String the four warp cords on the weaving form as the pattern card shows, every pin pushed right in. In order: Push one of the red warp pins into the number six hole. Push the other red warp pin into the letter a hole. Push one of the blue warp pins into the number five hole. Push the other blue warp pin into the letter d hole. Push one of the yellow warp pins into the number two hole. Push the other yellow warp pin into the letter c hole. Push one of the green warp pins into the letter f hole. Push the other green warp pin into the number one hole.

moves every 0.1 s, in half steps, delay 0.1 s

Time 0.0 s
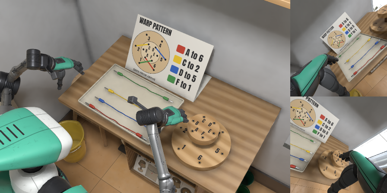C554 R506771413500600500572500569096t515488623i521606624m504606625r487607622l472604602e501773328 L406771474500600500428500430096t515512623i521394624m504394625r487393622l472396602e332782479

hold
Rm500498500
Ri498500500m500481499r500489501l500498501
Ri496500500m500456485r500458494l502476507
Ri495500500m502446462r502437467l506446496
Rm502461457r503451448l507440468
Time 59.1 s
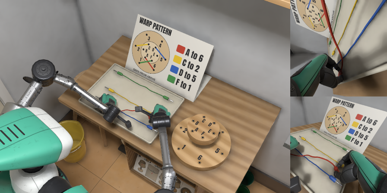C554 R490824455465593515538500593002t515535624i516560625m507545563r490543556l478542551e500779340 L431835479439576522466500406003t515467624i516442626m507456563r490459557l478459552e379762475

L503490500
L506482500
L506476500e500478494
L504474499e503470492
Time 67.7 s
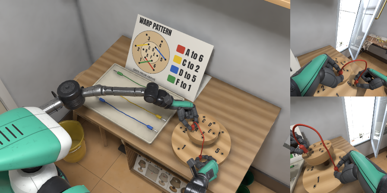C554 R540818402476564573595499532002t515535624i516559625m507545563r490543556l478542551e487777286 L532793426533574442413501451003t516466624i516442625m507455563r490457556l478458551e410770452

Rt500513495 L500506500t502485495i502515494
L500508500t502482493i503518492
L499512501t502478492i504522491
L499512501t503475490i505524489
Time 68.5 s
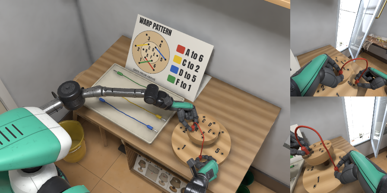C554 R540818402476564573595499532002t514535624i516560625m507545563r490543556l478542551e487777286 L532796427534574442413501451001t516465624i516442625m507455563r490457556l478458551e410771452

L500516500i506532483
L500516500
hold
hold
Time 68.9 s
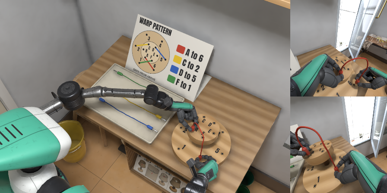C554 R540818402476564573595499532002t514535624i516560625m507545563r490543556l478542551e487777286 L532797427534574442413502451001t517465623i516442625m507455563r490457556l478458551e410772452

hold
Rt502512496
Lt503466483i507535480
L501510499t503464481i507537478
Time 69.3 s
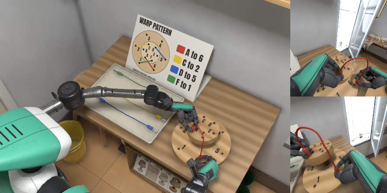C554 R540818402476564573595499532002t514535624i516560625m507545563r490543556l478542551e487777286 L532797427534574442413501451001t517465623i516442625m507455563r490457556l478458551e410772452

L501512499
L500514500
L500514500
L500514500
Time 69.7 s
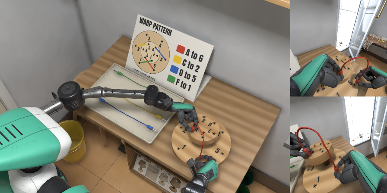C554 R540818402476564573595499532002t514535624i516560625m507545563r490543556l478542551e487777286 L532798427534574442413501451001t517464623i516442625m507455563r490457556l478458551e410772452

L500514500
hold
hold
hold
L500510500
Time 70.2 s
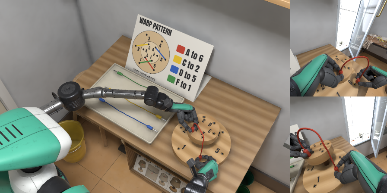C554 R540818402476564573595499532002t514535624i516560625m507545563r490543556l478542551e487777286 L532798427534574442413501451001t517464623i517442625m507455563r490457556l478458551e410773452

L500512500
L500512500
L500514500
Li508538477
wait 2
L500510500
L499506499
L500502500
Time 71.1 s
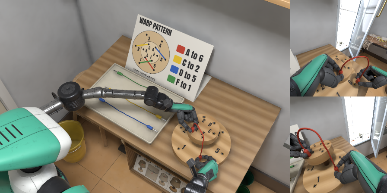C554 R540818402476564573595499532002t514535624i516560625m507545563r490543556l478542551e487777286 L532798427534574442413501451001t516464623i516442625m507455563r490457556l478458551e410773452

Rt503512496 L499498501
L499494501
L499492501
hold
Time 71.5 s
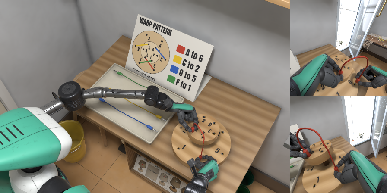C554 R540818402475564573595499532002t516535624i516559625m507545563r490543556l478542551e487777285 L532798427533574442413501451001t516465623i516442625m507455563r490457556l478458551e410773452

hold
L499496501
L500498500
hold
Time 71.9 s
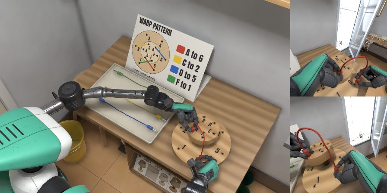C554 R540818402475564573595499532002t516535624i516559625m507545563r490543556l478542551e487777285 L532798427533574442413501451001t515465623i516442625m507455563r490457556l478458551e410773452

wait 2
Lt502475489i505526487
Lt500494498i501507498
Lt500501500i500499500
Lt500501500i500499500
Lt500501500i500498500
